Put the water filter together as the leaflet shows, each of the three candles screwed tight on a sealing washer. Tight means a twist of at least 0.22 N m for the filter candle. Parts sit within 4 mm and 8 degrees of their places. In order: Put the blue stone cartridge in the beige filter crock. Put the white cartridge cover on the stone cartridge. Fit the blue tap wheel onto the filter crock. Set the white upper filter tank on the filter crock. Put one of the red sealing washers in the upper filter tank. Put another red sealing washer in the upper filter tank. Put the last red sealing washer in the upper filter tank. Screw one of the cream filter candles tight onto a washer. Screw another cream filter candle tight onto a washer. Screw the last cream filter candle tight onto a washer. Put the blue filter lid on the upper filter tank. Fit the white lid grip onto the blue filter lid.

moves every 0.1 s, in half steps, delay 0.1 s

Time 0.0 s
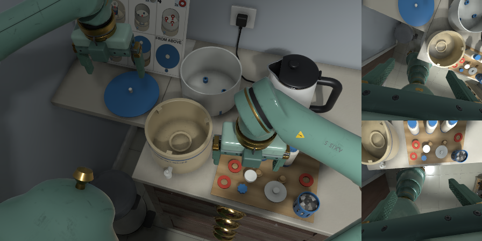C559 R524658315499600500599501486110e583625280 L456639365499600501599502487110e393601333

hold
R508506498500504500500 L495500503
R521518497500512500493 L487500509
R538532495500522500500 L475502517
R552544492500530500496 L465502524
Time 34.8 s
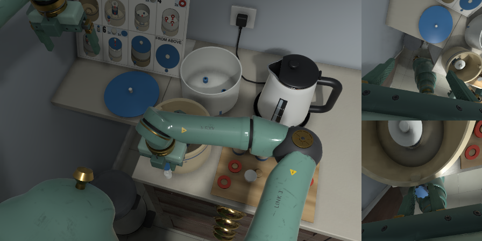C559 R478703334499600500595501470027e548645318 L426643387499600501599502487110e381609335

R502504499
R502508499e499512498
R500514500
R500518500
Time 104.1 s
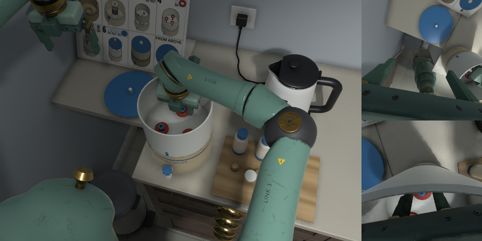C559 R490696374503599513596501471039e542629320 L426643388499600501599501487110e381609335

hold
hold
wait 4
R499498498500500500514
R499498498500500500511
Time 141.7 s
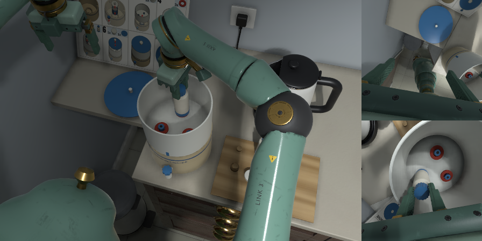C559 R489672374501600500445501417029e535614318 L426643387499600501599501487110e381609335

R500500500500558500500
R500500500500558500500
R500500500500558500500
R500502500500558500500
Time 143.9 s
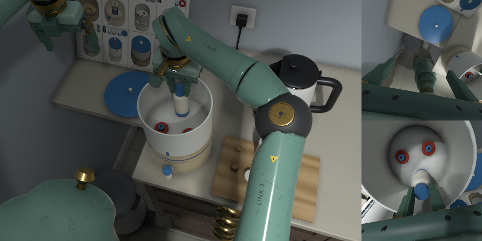C559 R489673374501600499406501534029e536616318 L426643387499600501599501487110e381609335

R500504500500516500500
R500504500500514500500
R500502500500510500500
R500504500500508500500
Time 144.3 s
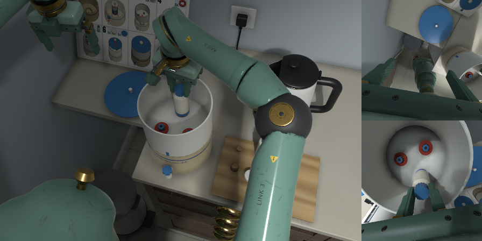C559 R489673374500600499410501544029e536616318 L426643387499600501599501487110e381609335

R500504500500506500500
R500504500500506500500
R500502500500508500500
hold
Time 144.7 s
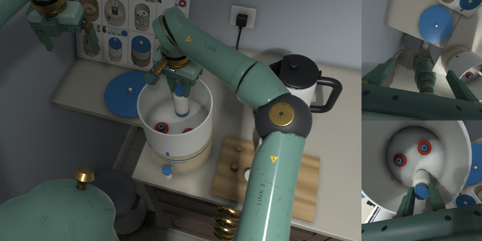C559 R489673374500600499412501547029e536616318 L426643387499600501599501487110e381609335

R500504500500506500500
R500504500500506500500
R500504500500508500500
hold
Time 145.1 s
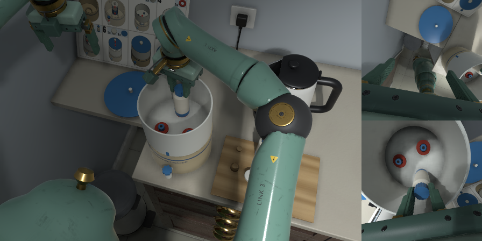C559 R489673374500600499413501550029e536616318 L426643387499600501599501487110e381609335

R500504500500506500500
R500504500500506500500
hold
hold
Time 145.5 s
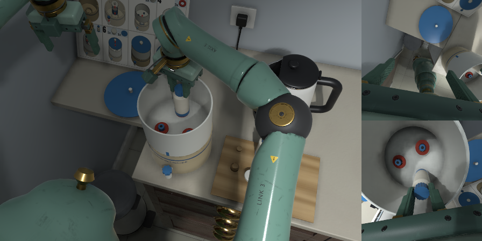C559 R489673374500600499415501553029e536616318 L426643387499600501599501487110e381609335

hold
hold
R500502500500502500500
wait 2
R500504500500502500500
R500504500500504500500
R500504500500508500500
R500502500500510500500
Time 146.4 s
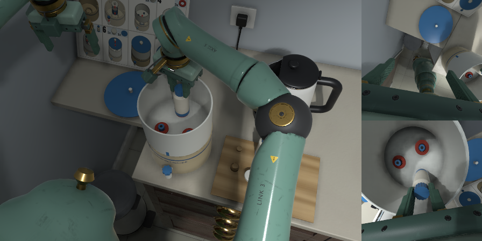C559 R489673374500600499416501554029e536616318 L426642387499600501599501487110e381609335

R500504500500508500500
hold
R499504498500504500500
hold
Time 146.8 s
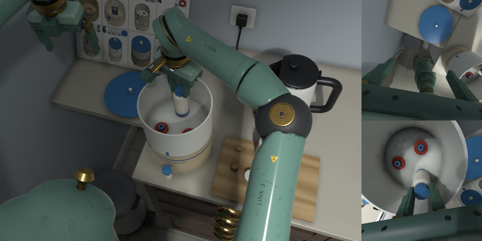C559 R489673374500600499418501557029e536616318 L426643387499600501599501487110e381609335

hold
R500500500500500500500
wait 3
R500500500500500500514
R500500500500500500511
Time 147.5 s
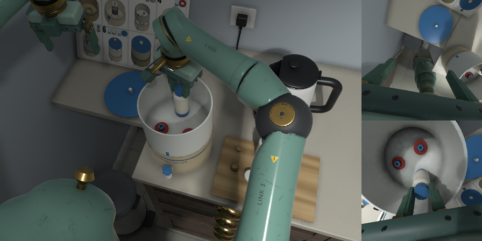C559 R489673374500600499418501558029e536616318 L426643387499600501599501487110e381609335

hold
R499498498
hold
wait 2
R500482500500494500500
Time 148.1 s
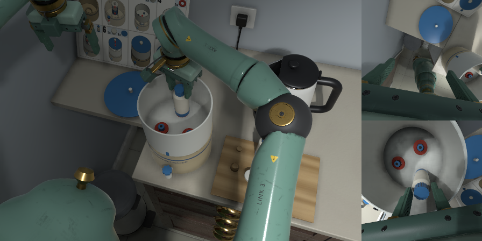C559 R489673374500600499418501558040e536616318 L426643387499600501599501487110e381609335

R502462499500484500500
R505446496500472500500
R510442493500464500500
R518456491500462500500
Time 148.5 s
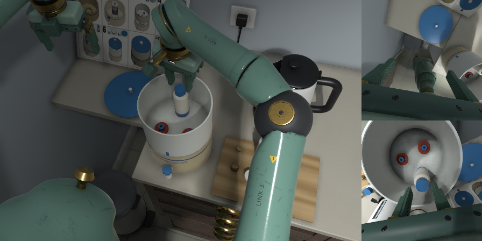C559 R490664374500600499411501545040e535612317 L426643387499600501599501487110e381609335

R526474489500462500500
R530486488500462500500
R530492488500460500500
R531496487500460500500
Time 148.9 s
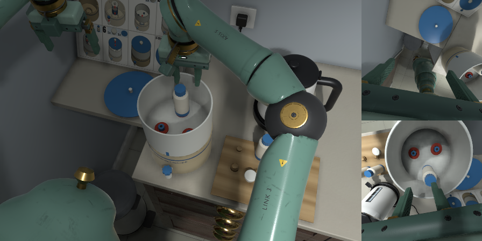C559 R495659372501600499402501517040e538608314 L426643388499600501599501487110e381609335

R533498486500462500504
R533500486500462500500
R531502487500462500500
R532502489500462500497
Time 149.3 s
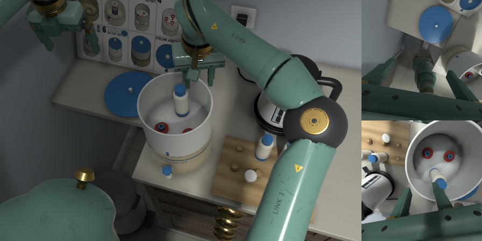C559 R502659369501600500401501488044e544607311 L426643387499600501599501487110e381609335

R534500488500460500500
R533500486500460500500
R533502486500462500500
R531500487499462498500
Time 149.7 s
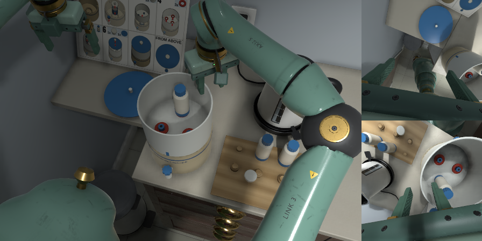C559 R509659366500600500409501459041e551607307 L426643387499600501599501487110e381609335

R531500487499462498500
R531498487500462500504
R531498487500462500500
R534500488500462500497
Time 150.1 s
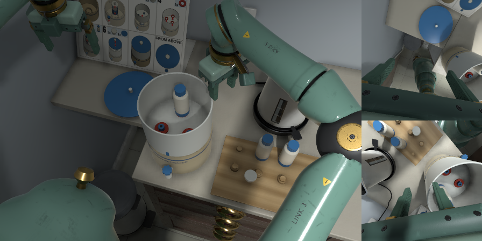C559 R516659364501600501424501435045e556607303 L426643388499600501599501487110e381609335

R534502488500460500500
R533500486500460500500
R532500484500462500500
R533498486500462500500
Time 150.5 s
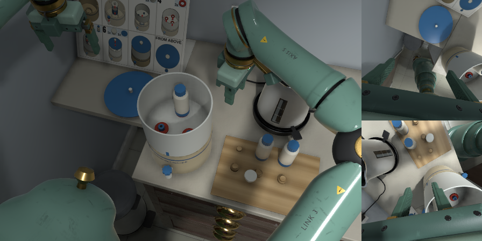C559 R523660361500600501447501415042e561607299 L426643388499600501599501487110e381609335

R532498489499462498500
R532500489499462498500
R531500487500460500504
R532500484500460500500
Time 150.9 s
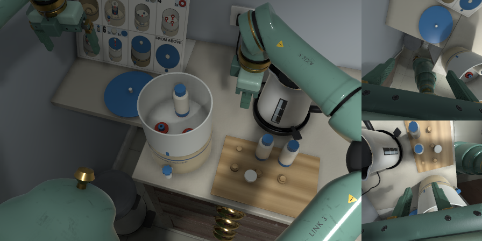C559 R530660358501600501473501404044e565607295 L426643388499600501599501487110e381609335

R532500484500462500500
R531500487500462500500
R531500487499462498500
R531502487499462498500
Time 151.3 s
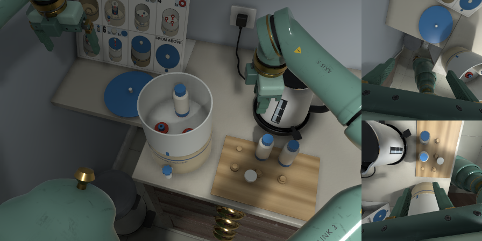C559 R537660355500600501503501400046e569608291 L426643387499600501599501487110e381609335

R533502486498462501503
R531506487498460501500
R530510488500460500496
R524522490500462500500
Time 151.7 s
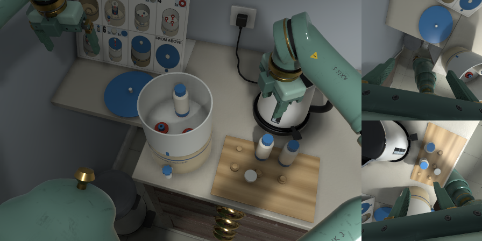C559 R544661352500600501532501405049e573609287 L426643387499600501599501487110e381609335

R519534493500462500500
R510556497500462500500
R504576498500462500500
R502588499500462500500
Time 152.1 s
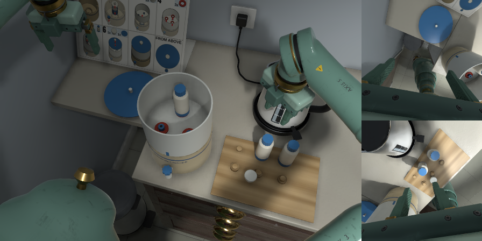C559 R548671351499600501557501418045e576613285 L426643387499600501599501487110e381609335

R504590498502462499500
R502584499502464499500
R500572500500470500500
R498552501500478500500
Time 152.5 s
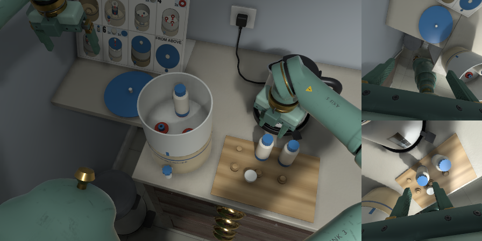C559 R548690351500600501578501437045e578621286 L426643387499600501599502487110e381609335

R500536500500484500500
R499518498
hold
hold
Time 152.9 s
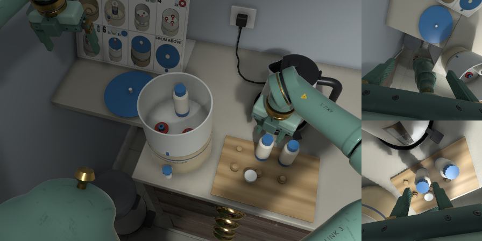C559 R548697352500600500583500445045e578625288 L426643387499600501599502487110e381609335

hold
R501506497
R500514496
R500516496
R500516496
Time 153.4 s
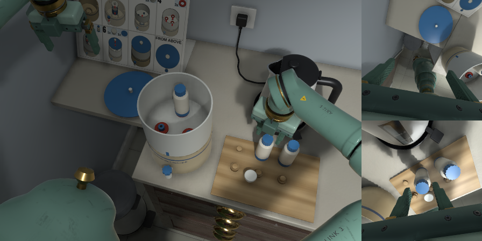C559 R548699351499600500583501445045e579625288 L426643387499600501599501487110e381609335

R500516496
R501516497
R499512498
R499506498
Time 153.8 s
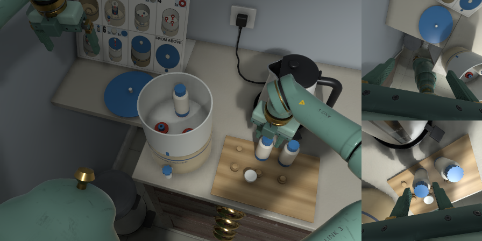C559 R549702351499600500583501445045e579627288 L426643387499600501599501487110e381609335

R499502498
hold
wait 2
R500498500500500500460
R500498500500500500460
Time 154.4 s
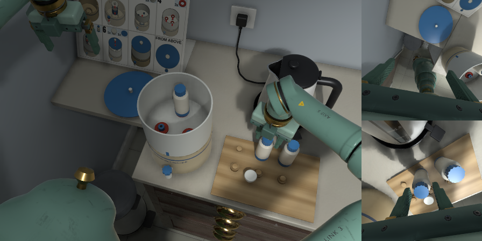C559 R548703350499600500583501445045e579627288 L426643387499600501599501487110e381609335

R499498498502500499465
hold
hold
hold
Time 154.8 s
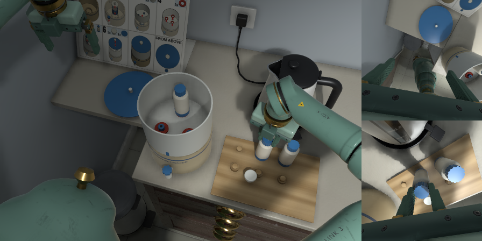C559 R548703350500600501583501445029e579627288 L426643387499600501599501487110e381609335

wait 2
R500492500
R500482500
R499466498
R499452498500502500500
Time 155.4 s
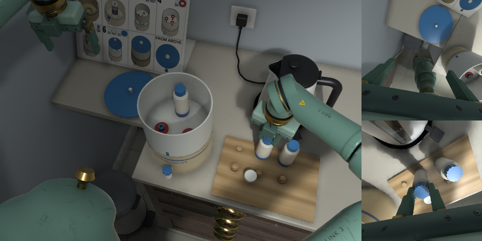C559 R548701351500600501583501444029e579627287 L426643388499600501599502487110e381609335

R497430499500506500500e494464492
R497410499500508500500
R497402499500506500500
R498402496498506501500
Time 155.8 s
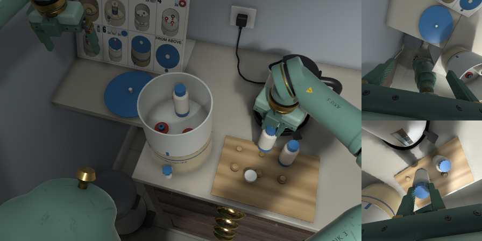C559 R548685351500600501581501441029e578620285 L426643388499600501599502487110e381609336

R496404497498508501500
R488406499500508500500
R472412502500506500500
R458418505499506498500
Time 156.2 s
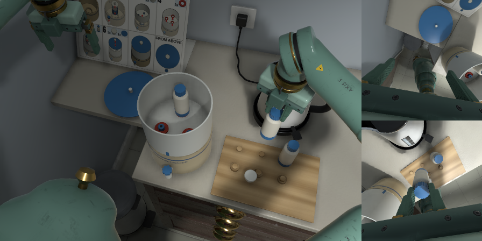C559 R546665350499600501578501437029e576611284 L426643387499600501599502487110e381609335

R450422507499506498500
R444426509500506500500
R442426509501506502500
R439428508502504499500
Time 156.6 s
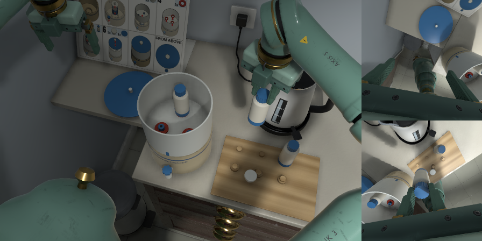C559 R535648352500600500575500434029e568602287 L426643388499600501599502487110e381609335

R430438508502500499500
R420452510500496500500
R411474510500488500500
R406490508500482500500
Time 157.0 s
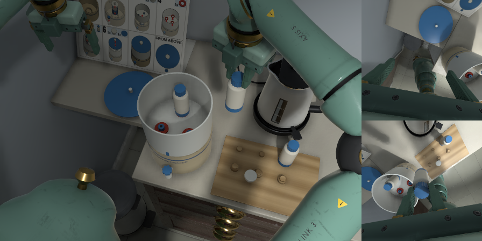C559 R520636354500600500576500435029e556594292 L426643387499600501599502487110e381609335

R406498508501478502500
R406498508501478502500
R406498508500478500500
R404500509500478500500
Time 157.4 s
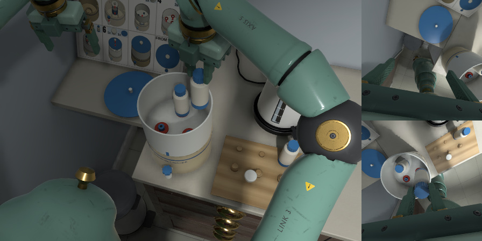C559 R499636357500600500585500447029e544593300 L426643387499600501599502487110e381609335

R405502511501478502500
R410506511503478501500
R428530507503482501500
R447558506501488502500
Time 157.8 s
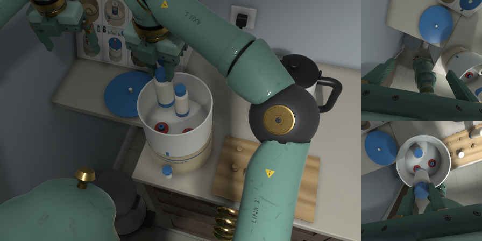C559 R479637359500600501592500462029e529593306 L426643388499600501599502487110e381609335

R475580503
R496588502
R504582498
R503572496
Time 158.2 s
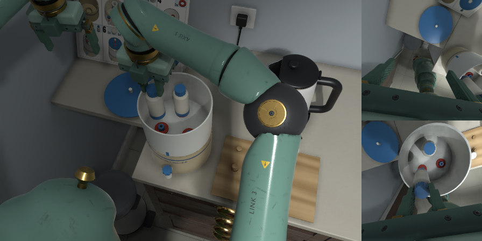C559 R475654360499600500594501465029e529600312 L426643388499600501599501487110e381609335

R501554497
R500538500
R500518500
R501504497
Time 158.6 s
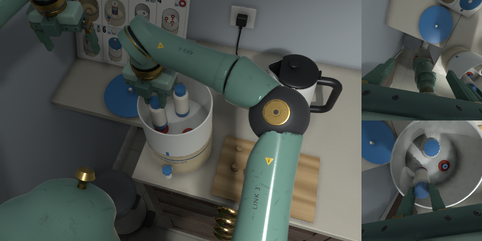C559 R475665360499600500594501465029e532606315 L426643388499600501599501487110e381609335

R501498497
hold
hold
R501502497
R502506495
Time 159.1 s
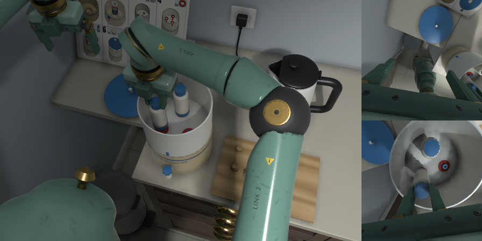C559 R475666360499600500594501465029e532607315 L426643388499600501599501487110e381609335

R502510495
R501510497
R500506500
R500502500
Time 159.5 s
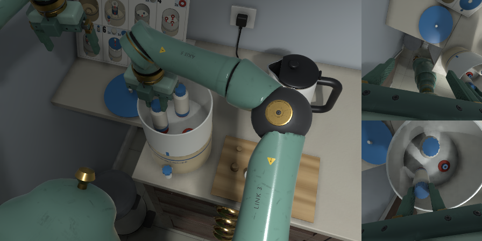C559 R475668359499600501594501465029e533608315 L426643387499600501599501487110e381609335

hold
hold
R501498497
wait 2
R498498496
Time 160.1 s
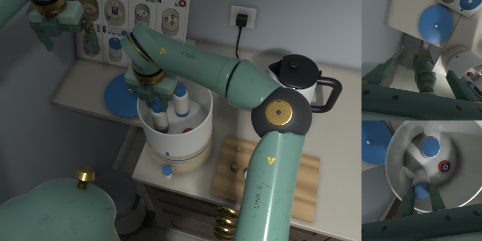C559 R475668359499600500594501465029e533608316 L426643388499600501599501487110e381609335

hold
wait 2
R499500498
R499502498
hold
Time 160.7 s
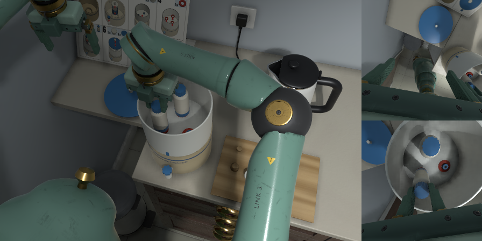C559 R475668359499600500594501465029e533608316 L426643388499600501599501487110e381609335

R499502498
hold
R500502500
hold
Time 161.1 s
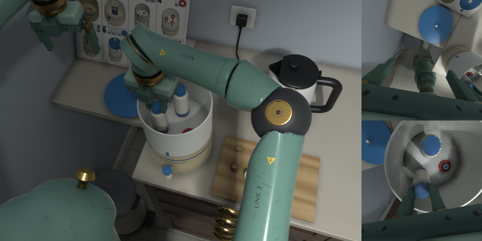C559 R475669359499600500594501465029e533609316 L426643388499600501599501487110e381609335

R501502497
hold
R501502497
hold
